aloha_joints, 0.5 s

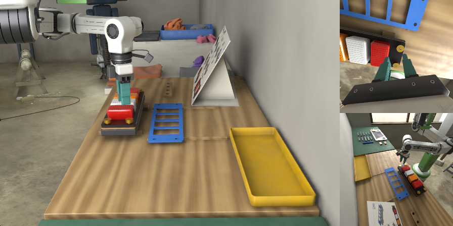R joints -111 83 96 129 -81 -90 129, 536 226 135, -1 0 -100, 54 -84 0, 34. Torso joints 473. Base. Camera 937 -939 533, -20 92 -35, 98 20 -3
[-1.936, 1.451, 1.673, 2.253, -1.419, -1.570, 2.246, 0.36, 0.473, 0.000, 0.000, 0.000]

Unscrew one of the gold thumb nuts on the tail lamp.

[-1.870, 1.460, 1.685, 2.222, -1.418, -1.547, 2.507, 0.36, 0.472, 0.000, 0.000, 0.000]
